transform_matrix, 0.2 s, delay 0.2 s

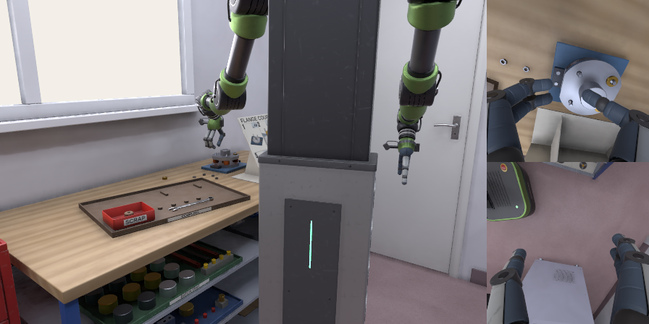R 600 -221 45, 0 0 -100, 100 0 0, 126, tips 0 -75 146, 12 74 147, -12 74 147. L 607 597 110, 2 4 -100, 99 -14 2, 39, tips 0 28 130, 12 -28 132, -12 -28 132. Base. Camera -929 -129 436, 91 35 -23, 35 -94 -1
right matrix: 0.000 1.000 -0.003 0.600 1.000 0.000 -0.001 -0.221 -0.001 -0.003 -1.000 0.045; gripper: 0.126; thumb: 0.000 -0.075 0.146; index: 0.012 0.074 0.147; middle: -0.012 0.074 0.147
left matrix: 0.140 0.990 0.023 0.607 0.989 -0.141 0.038 0.597 0.041 0.017 -0.999 0.110; gripper: 0.039; thumb: 0.000 0.028 0.130; index: 0.012 -0.028 0.132; middle: -0.012 -0.028 0.132
base: 0.000 0.000 0.000

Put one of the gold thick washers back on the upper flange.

right matrix: 0.000 1.000 -0.003 0.600 1.000 0.000 0.000 -0.220 0.000 -0.003 -1.000 0.045
left matrix: -0.013 1.000 0.010 0.517 1.000 0.013 0.018 0.657 0.018 0.010 -1.000 0.089; gripper: 0.018; thumb: 0.000 0.014 0.123; index: 0.012 -0.017 0.127; middle: -0.012 -0.017 0.127
base: 0.000 0.000 -0.001
